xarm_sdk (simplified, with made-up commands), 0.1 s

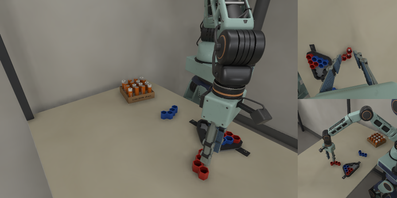R 417 437 103, 0 -1 -100, 93 36 0, 48. Base. Camera 723 664 462, -39 -78 -50, -89 45 0
arm.set_servo_cartesian([417.3, 437.4, 103.0, -179.9, 0.5, 111.0])
arm.set_gripper_position(298)
base.move(0.0, 0.0, 0.0)

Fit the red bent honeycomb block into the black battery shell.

arm.set_servo_cartesian([428.9, 445.4, 83.5, -179.9, 0.2, 119.6])
